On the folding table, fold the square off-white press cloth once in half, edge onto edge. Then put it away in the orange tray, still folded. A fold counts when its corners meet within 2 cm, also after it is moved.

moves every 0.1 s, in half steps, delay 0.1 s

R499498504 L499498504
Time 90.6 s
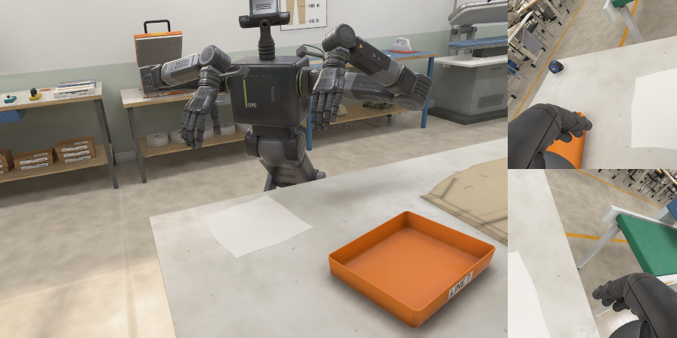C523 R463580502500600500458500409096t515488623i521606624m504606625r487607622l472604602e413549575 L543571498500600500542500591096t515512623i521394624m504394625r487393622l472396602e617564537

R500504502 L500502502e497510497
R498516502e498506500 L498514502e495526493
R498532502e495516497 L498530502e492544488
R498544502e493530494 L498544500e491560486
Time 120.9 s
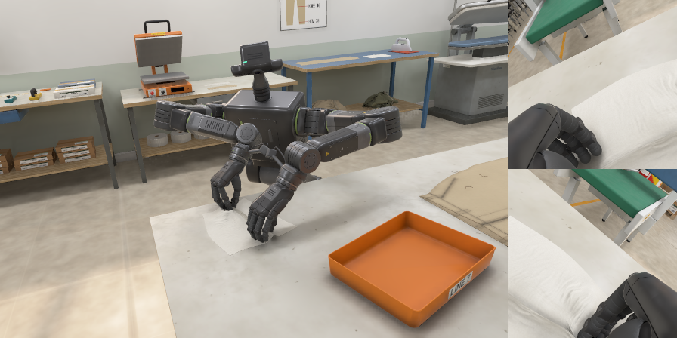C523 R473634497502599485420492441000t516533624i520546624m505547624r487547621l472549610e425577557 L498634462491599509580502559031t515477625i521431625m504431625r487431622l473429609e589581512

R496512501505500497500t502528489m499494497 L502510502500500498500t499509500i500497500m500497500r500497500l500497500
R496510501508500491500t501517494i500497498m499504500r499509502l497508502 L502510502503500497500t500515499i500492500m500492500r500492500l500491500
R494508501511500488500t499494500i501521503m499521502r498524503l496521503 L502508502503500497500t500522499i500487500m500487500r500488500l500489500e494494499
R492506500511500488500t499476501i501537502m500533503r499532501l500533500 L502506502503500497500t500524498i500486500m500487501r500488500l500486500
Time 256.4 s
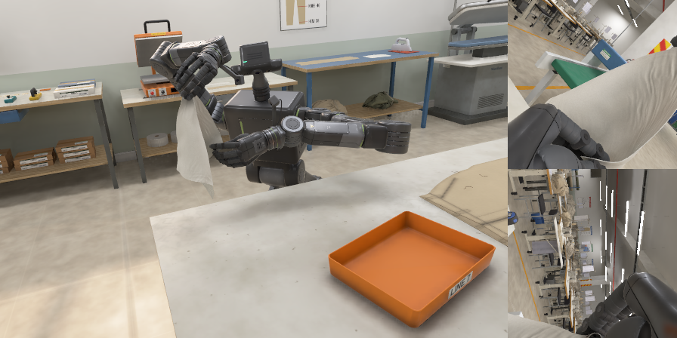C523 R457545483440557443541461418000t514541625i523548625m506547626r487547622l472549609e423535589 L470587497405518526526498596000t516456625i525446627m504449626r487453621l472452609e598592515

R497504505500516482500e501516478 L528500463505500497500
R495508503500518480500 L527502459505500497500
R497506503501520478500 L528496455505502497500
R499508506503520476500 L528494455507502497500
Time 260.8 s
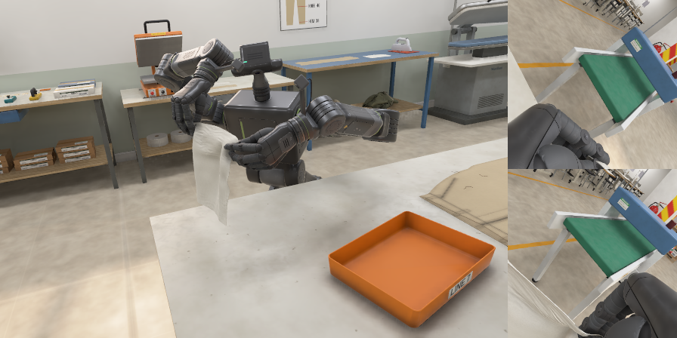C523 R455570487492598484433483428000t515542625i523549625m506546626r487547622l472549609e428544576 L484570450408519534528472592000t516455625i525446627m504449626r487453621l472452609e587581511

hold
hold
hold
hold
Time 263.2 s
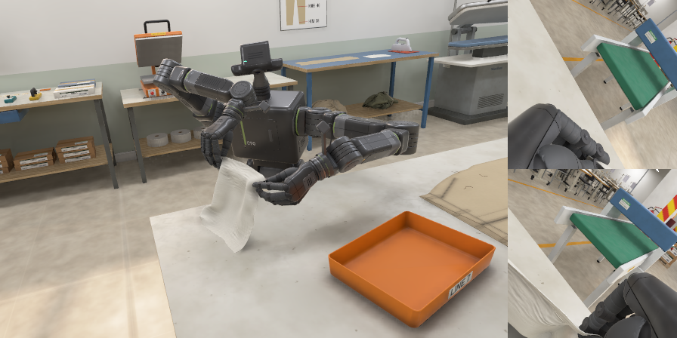C523 R470599499487597478434475429000t515542625i523549625m506546626r487547622l472549609e427547573 L499600460408521533526471592000t516455625i525446627m504449626r487453621l472452609e606594520

R540526533 L542524532504496493500
R540526533 L542524534504496491500
R540526533e525514481 L540524533504496491500
R540528533e520526474 L540524533504496491500
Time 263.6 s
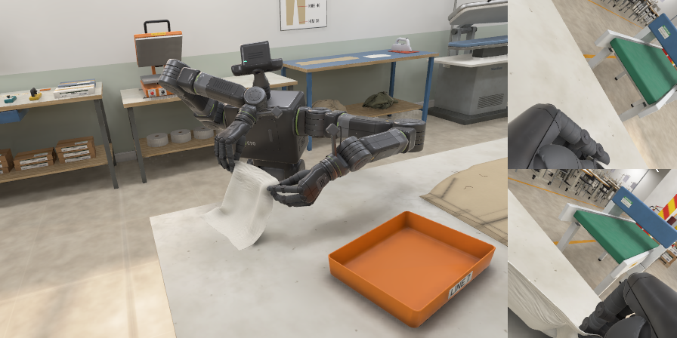C523 R478605505487597478434475429000t515542625i523549625m506546626r487547622l472549609e432547570 L508606467408525531522467592000t516455625i525446627m504449625r487453621l472452609e614595528

R538526531498500500500e517536469 L538522531504496493500
R531520525e512534472 L533516526502496492500
R524514522500500500500e515524479 L524514522501498494500
R514506513 L514506513501498496500
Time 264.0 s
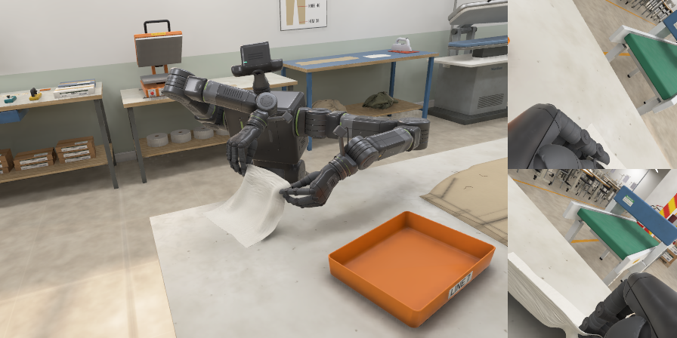C523 R486611510487596477435474429000t515542625i523549625m506546626r487547622l472549609e435553565 L516611472409529528517464592000t516455625i525446627m504449625r487453621l472452609e620597535

hold
hold
L498496502
R497498503
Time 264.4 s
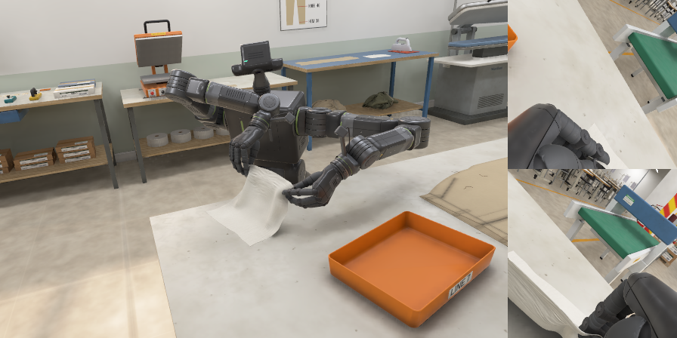C523 R487612511486597478434474429000t515542625i523549625m506546626r487547622l472549609e436555564 L517612473409530528516464592000t516455625i525446627m504449625r487453621l472452609e622597537

hold
hold
R498508508500502498500 L497504505501496496500
R497522514505504495500 L492512510503492488500
R489530512508508491500 L480516508504488480500
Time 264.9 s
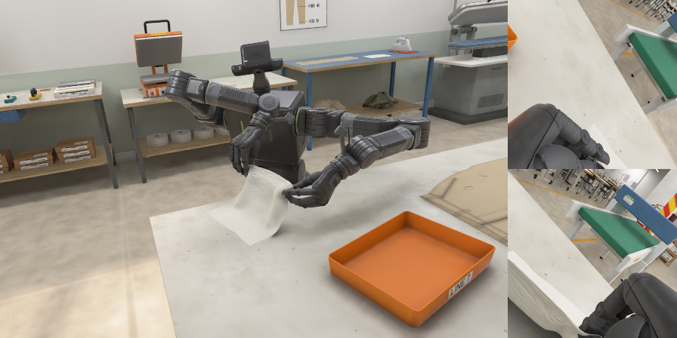C523 R487612512487597478434475429000t515542625i523549625m506546626r487547622l472549609e436555564 L517612473409531527515463592000t516455625i525446627m504449625r487453621l472452609e622596537

R477524503508510490500 L467512501506486473500
R465514492508508490500 L459506491507484467500
R458506487508508490500 L454500486508486465500e449466444
R459504483508508491500 L453500482509486467500e437458441
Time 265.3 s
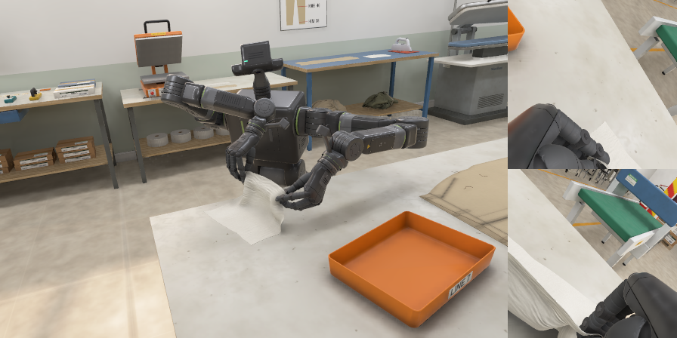C523 R483618512492599485429484432000t516542625i523549625m506546626r487547622l472549609e432559563 L511616473414546520499458591000t517455625i525445627m504449625r487453621l472452609e617594531

R461506483508508491500 L453502480509488467500
R461510481508506491500 L455506482509488467500
R461514481506506491500 L455510482509490467500
R461518481506506493500 L457518481509492467500
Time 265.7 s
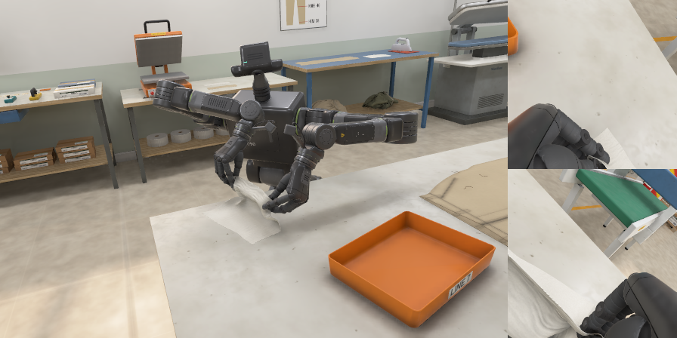C523 R475620508498600491424493435000t516542625i523550625m506546626r487547622l472549609e425562563 L502618468425564517481455587000t517455625i525445627m504449625r487453621l472452609e603585519

R463522482506504493500 L459520481509492467500
R469522483503504495500 L465518484506494471500t502467484
R476518489501504496500 L472514488505496477500
R485510495500502498500 L483508494503496486500
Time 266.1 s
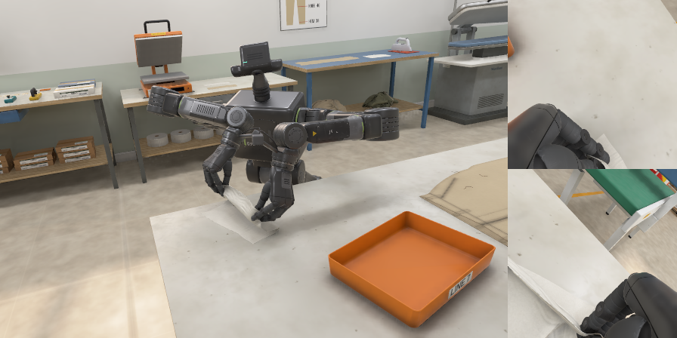C523 R468625504503600496422499438000t516542624i523550626m506546626r487547622l472549609e419566564 L494623464441579518466455583000t517455625i525445627m504450625r487453621l472452609e586580511

hold
L500498502
hold
hold
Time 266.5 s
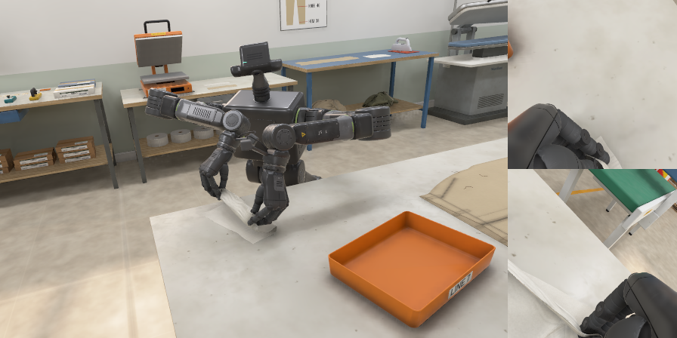C523 R466626503503600496421500438000t516542624i523550626m506546626r487547622l472549609e418567564 L492625463445582518462456581000t517455625i525445627m504450625r487453621l472452609e581578509

hold
R501486506498496502500 L508486510497502512500
R504474511497494503500 L519474518495502523500
R507464516495492505500 L527468524493500531500
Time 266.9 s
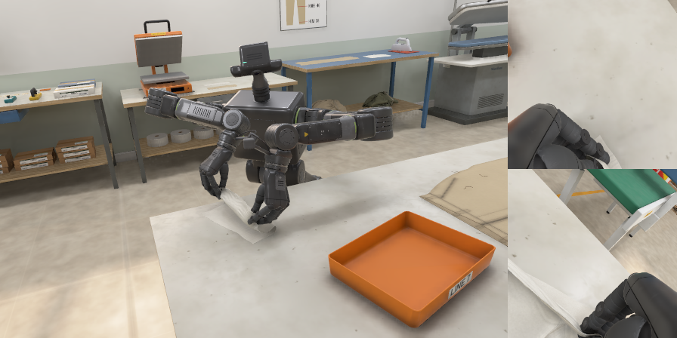C523 R466625503503600495422499437000t516542624i523550626m506546626r487547622l472549609e418567564 L493623463441579518465455582000t517455625i525445627m504450625r487453621l472452609e582579509

R508464518494490507500 L529466529493500533500
R508468520494490507500 L530468531492502535500e577522539
R511472523492492509500 L532474531493504533500
R517480524490494510500 L536482532494504529500
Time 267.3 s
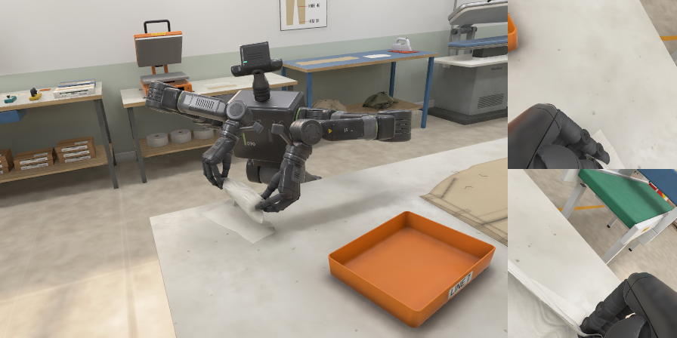C523 R468618506498600491427493432000t515542624i523550625m506546626r487547622l472549609e418562566 L499616469424563514477453585000t517455625i525445627m504449625r487453621l472452609e598583516

R525488528489496512500 L539492535495506525500
R528498531489498512500 L541500536495506522500
R532506533490500510500 L539506535495506515500
R530512533490500510500 L537512537498504508500
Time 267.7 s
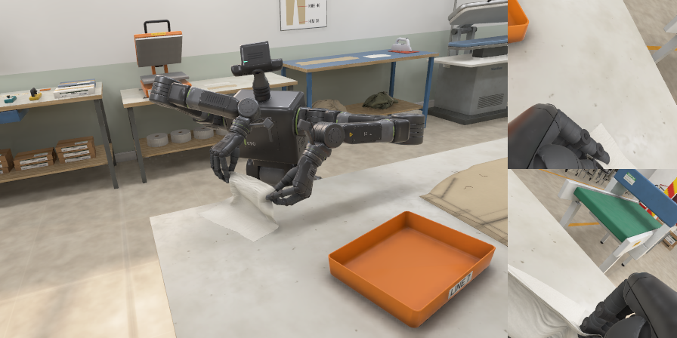C523 R473616512490598483430481431000t515542625i523549625m506546625r487547622l472549609e423558566 L507615476415550515488453587000t516454625i525445627m504449626r487453621l472452609e612590526

R530516531492500510500e545484491 L536516534
R532520531492500509500e546496485 L534522534502500498500
R532522531492500507500e539508482 L532524531503498495500
R525522528495500505500 L527522526504498493500
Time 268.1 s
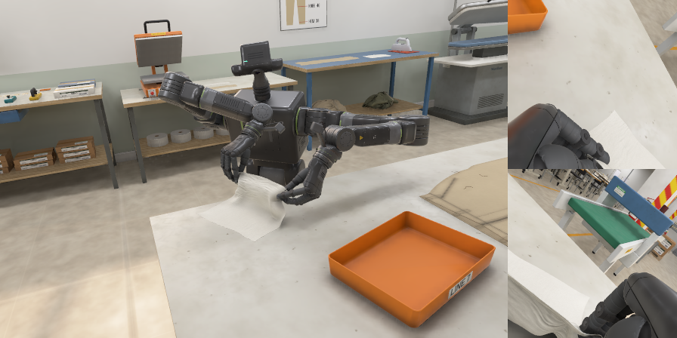C523 R481621518483596476431471433000t515542625i523549625m506546625r487547622l472549609e433557563 L515620484414549516489453587000t516454625i525445627m504449626r487453621l472452609e621595537

R518516520497500503500 L519514518504498493500
R510508512 L510506512
hold
hold
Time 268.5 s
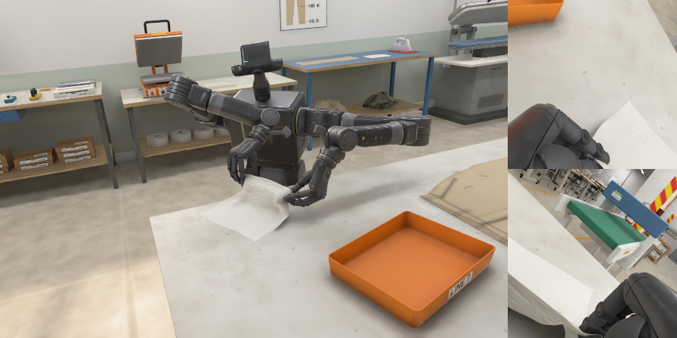C523 R483623521482595475432470433000t515542625i523549625m506546625r487547622l472549609e436558562 L518622486416552516486452586000t516454625i525445627m504449626r487453621l472452609e623596539

hold
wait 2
R487494495503498495500e474516498 L489496496501494496500
R472492486508496490500e454518504 L476494487504490491500
R462494477513496488500e450502516 L465494482507486487500
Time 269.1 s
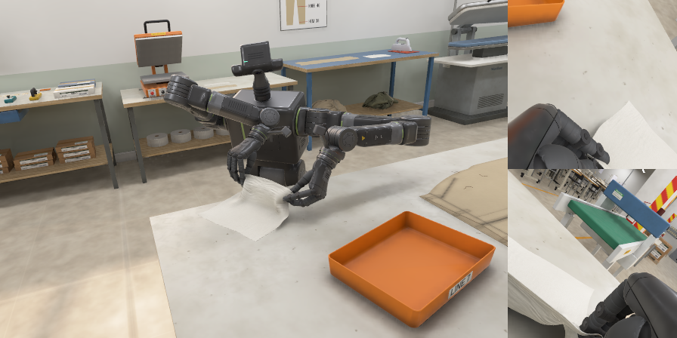C523 R482623520484596477432473432000t515542625i523549625m506546625r487547622l472549609e431560562 L516622485416553514483451586000t516454625i525445627m504449626r487453621l472452609e620594535

R462492475513496488500e455496519 L465492480507486487500
R466490476511496488500 L467492481507486485500
R468490477508498490500 L467490481507488485500
R466494476508498490500 L466494478508492483500
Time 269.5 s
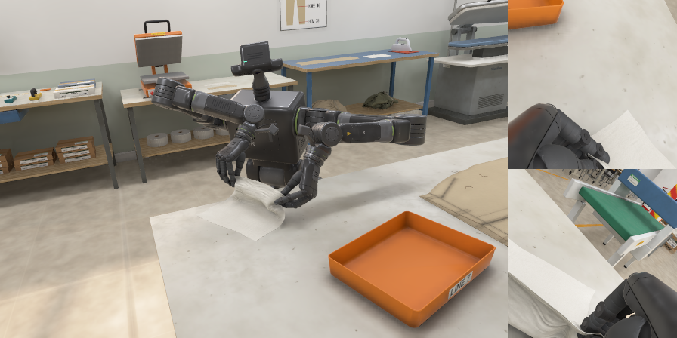C523 R476622515492598485432483429000t515542624i523549625m506546625r487547622l472549609e424560565 L510621481420559510472449581000t516454625i525445627m504449626r487453621l472452609e614590528

R464496476508498491500 L466494476510494484500e447466460
R465496474508500493500 L467494474510494482500e443468461
R467496474506500493500 L467492474510494482500e439474462
R469500475506500493500 L467498474511496480500e434476463
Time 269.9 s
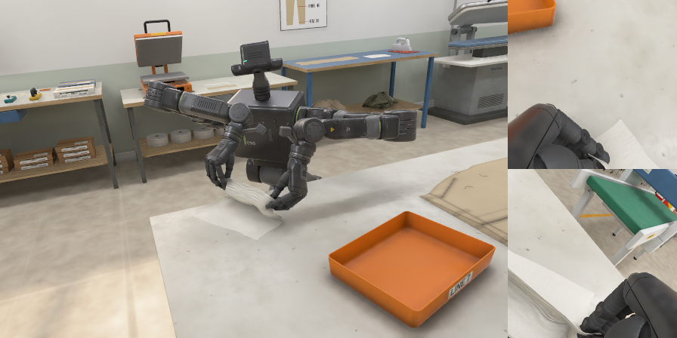C523 R469621509498600491431492428000t515542624i523550625m506546626r487547622l472549609e417562567 L504621476427568510462448576000t516454625i525445627m504449626r487453621l472452609e602584519

R468502477506500493500 L466500476511496480500
R470510477508500493500 L468508477509496475500
R470512479506500493500 L470512477509496475500
R475514482505500495500 L473514482511496478500
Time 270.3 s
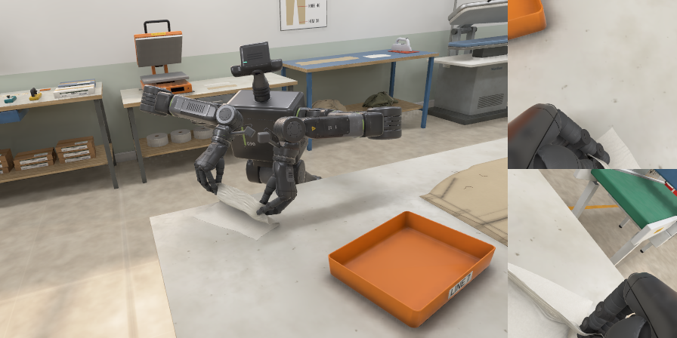C523 R463623504503600496431499427000t515543624i523550625m506546626r487547622l472549609e412566568 L497622470438577514451449571000t516454625i525446627m504449625r487453621l472452609e588579512

R480512488503500497500 L480512488508496481500
R489508494 L489506494504498489500
R496502499500500498500
hold
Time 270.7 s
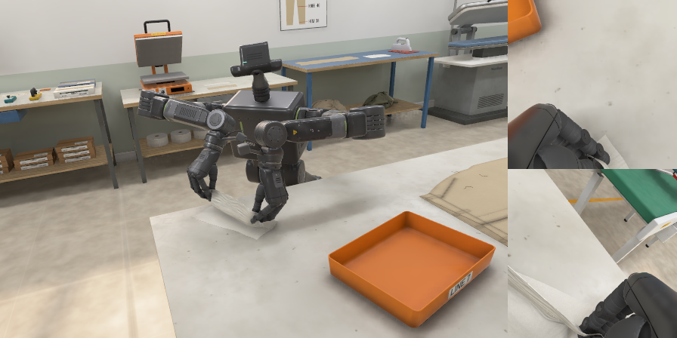C523 R459626501506600499431503427000t515543624i523550626m506546626r487547622l472549609e410569568 L493625467449584518443451566000t516454625i525446627m504449625r487453621l472452609e576577508

hold
hold
hold
hold
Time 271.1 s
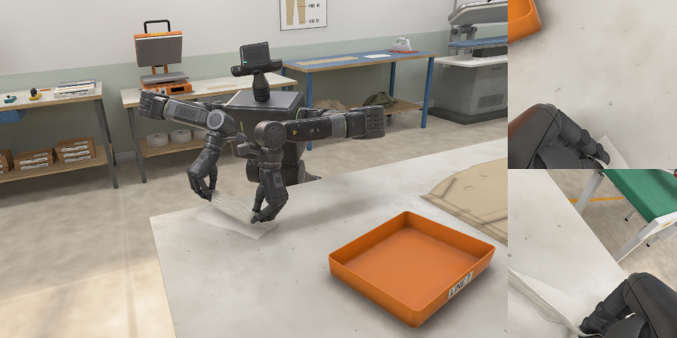C523 R459626501507600499431504427000t515543624i523550626m506546626r487547622l472549609e410569568 L493625467449584518443451566000t516454625i525445627m504449625r487453621l472452609e576577508

L500498500
hold
hold
hold
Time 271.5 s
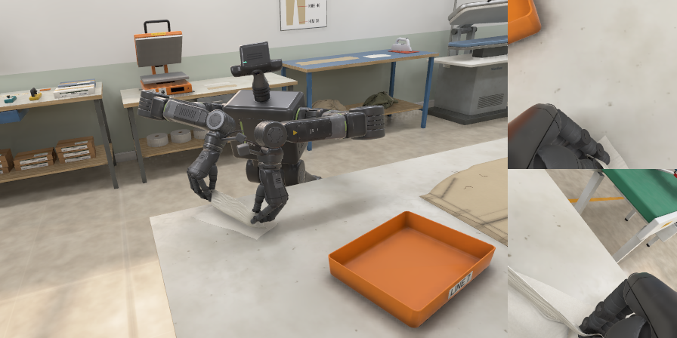C523 R459626501506600499431504427000t515543624i523550626m506546626r487547622l472549609e410569568 L493625466449584518443451566000t516454625i525446627m504449625r487453621l472452609e576577508

hold
R501496504 L501496504
R510490512497498503500 L513490515496496507500
R518484522495494505500 L525484526491494512500
R527482528490492506500 L536480534490492518500
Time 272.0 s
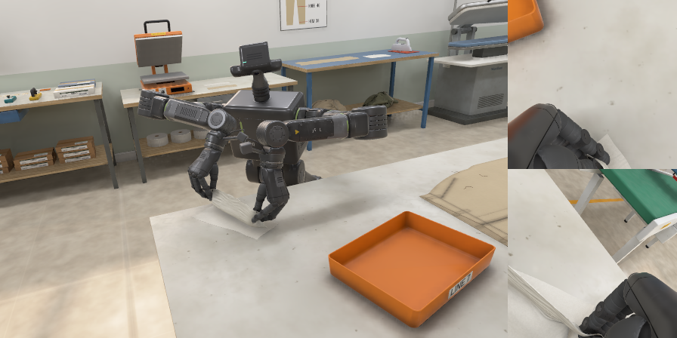C523 R460625502505600498432502427000t515543624i523550626m506546626r487547622l472549609e410568568 L495625468446582516444450566000t516454625i525446627m504449625r487453621l472452609e578577508

R528482531490492506500 L539480537489492520500
R528484531490494508500 L539484539489494520500e575512533
R528484531490496508500 L539486539488496520500
R528488533490496508500 L539490539485500521500
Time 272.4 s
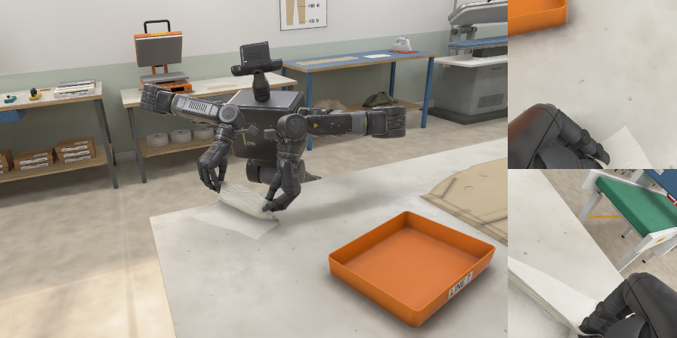C523 R466622507500600491436493424000t515542624i523549625m506546626r487547622l472549609e412565569 L502621475434575506448448568000t516454625i525446627m504449626r487453621l472452609e593580514

R528492533490496510500 L539494539485502521500
R528496533487498512500 L540498541487504522500
R528500533488500510500 L538500541488504520500
R527504535488500510500 L536508541490504516500
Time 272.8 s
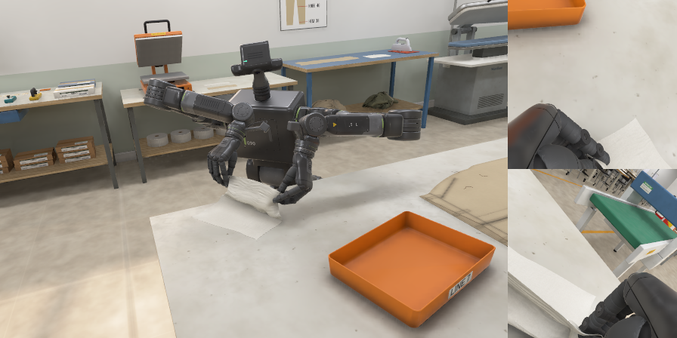C523 R472621513493598483438482423000t515542624i523549625m506546625r487547622l472549609e417561568 L510620483423564500457448574000t516453625i525446627m504449626r487453621l472452609e609586524

R527510537487500512500 L532514540493504513500
R522512531488500510500 L526516532496504509500
R517510524490500508500 L517514524497504505500
R507506516 L509508514
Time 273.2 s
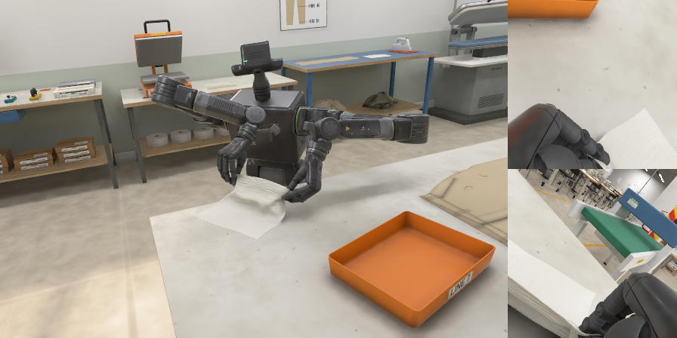C523 R477623519486596474440471426000t515542624i523549625m506546625r487547622l472549609e425559565 L516623490418557499463449578000t515453625i525446627m504448626r487453621l472452609e619592534

hold
hold
hold
R491500494505498495500 L489498494506498491500
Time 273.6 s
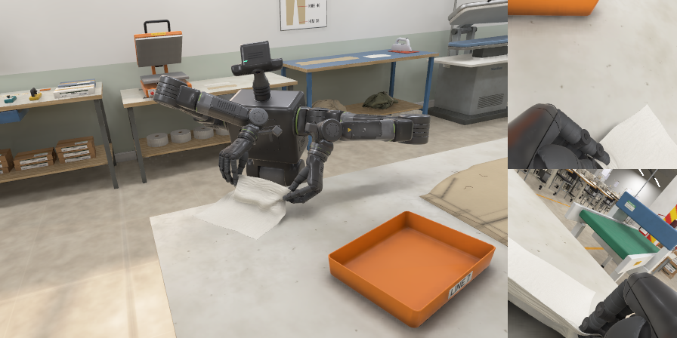C523 R477623520485595473440469426000t515542625i523549625m506546625r487547622l472549609e427559564 L517624491418557500464449578000t515453625i525446627m504448626r487453621l472452609e621594536

R481502486510496492500 L479498485512496484500
R469504481512496490500 L468500479515496479500
R469504481513496488500 L468500477517496477500e442462445
R472502480513496488500 L470500477517496477500
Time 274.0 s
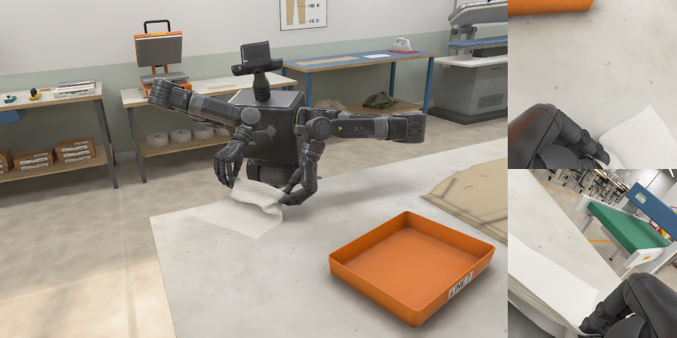C523 R474624517491597480440478423000t515542624i523549625m506546625r487547622l472549609e421560566 L513625488425566503456447573000t515453625i525446627m504448626r487453621l472452609e614590528

R474502480513496488500 L470500477515496477500
R472506480512496490500 L470504477515496479500
R472506478512496490500 L471504475514496481500
R473508476512498492500 L471506475512498480500
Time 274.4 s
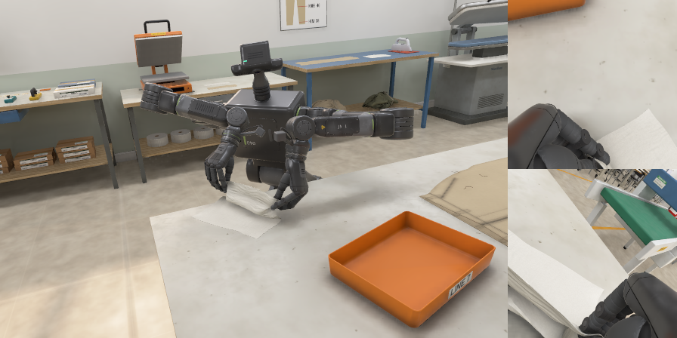C523 R468626512498599489441490420000t515543624i523549625m506547626r487547622l472549609e413564568 L507626482436576510446446565000t516453625i525446627m504449626r487453621l472452609e601583518

R474506476510500492500 L471506475510498482500
R474506478510500492500 L473506474510498482500
R474506478510500492500 L475504474512498484500e438486476
R476506478508500493500 L474504476509498486500e443486481
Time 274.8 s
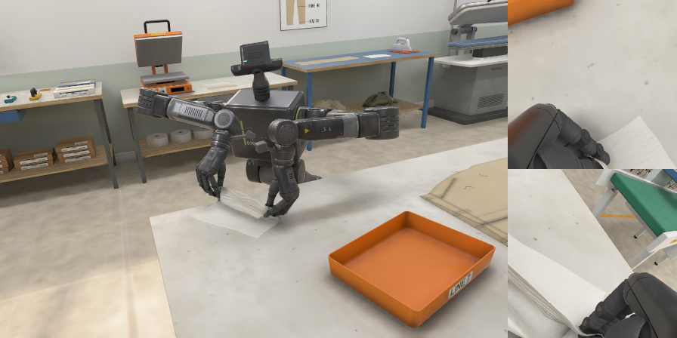C523 R463628507505600498441501419000t515543624i523550625m506547626r487547622l472549609e408569570 L501628476448584517437449559000t516453625i525446627m504449626r487453621l472452609e584578510

R479506483505500495500 L478504479507498487500e450492485
R489500494503500497500 L488500489504498493500e469496491
R496500501 Le488496497
hold
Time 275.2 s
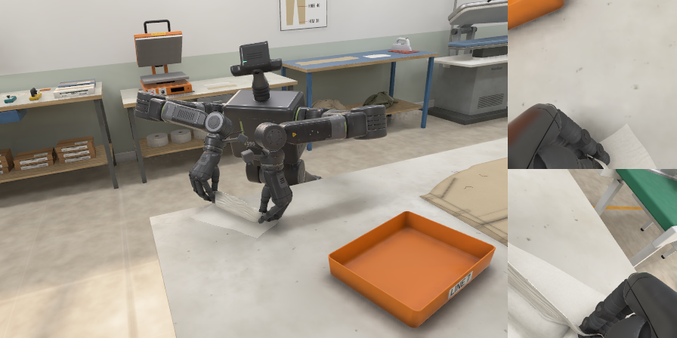C523 R460629504508600501441506419000t515543624i523550626m506547626r487547622l472549609e407570570 L498629473452586520434450556000t516453625i525446627m504449626r487453621l472452609e577577508

hold
hold
hold
R490502492507496495500 L491500496503496497500
